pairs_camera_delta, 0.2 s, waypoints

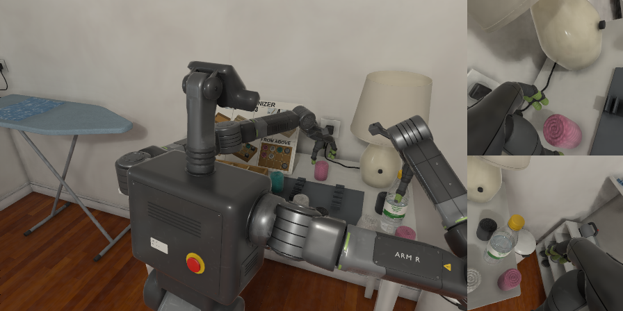R 470 95 842, 3 88 48, 88 -25 40, 96, tips 15 -12 123, 21 106 124, 4 106 125, -13 107 122, -28 104 102. L 357 11 1288, 4 87 48, -88 26 -40, 74, tips 15 -2 125, 24 -91 125, 7 -91 125, -10 -41 66, -22 -39 59. Camera 738, -4 -88 -48

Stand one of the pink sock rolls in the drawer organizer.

R: position x=+0 y=+0 z=+0 thumb thumb_x=+0 thumb_y=+0 thumb_z=+0 | L: position x=+0 y=+10 z=+6 rotation rx=+0.0 ry=-0.4 rz=-0.2 grip=+1 thumb thumb_x=+1 thumb_y=+0 thumb_z=+0 index index_x=+0 index_y=+0 index_z=+0 middle middle_x=+0 middle_y=+0 middle_z=+0 ring ring_x=+0 ring_y=+0 ring_z=+0 little little_x=+0 little_y=+0 little_z=+0
